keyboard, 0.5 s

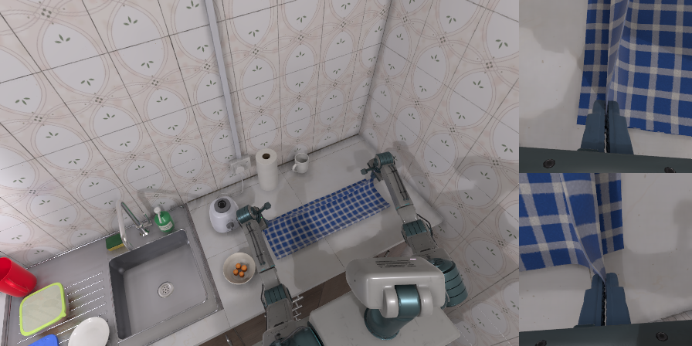R 506 1294 992, 4 95 30, -40 -26 88, 2. L -68 1293 735, 37 88 30, 40 14 -90, 2. Camera 2236, -6 77 63, 100 8 0

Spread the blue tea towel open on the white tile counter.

R> a1 f7 w2 k1 L> a1 f7 w3 k1 j1 x2
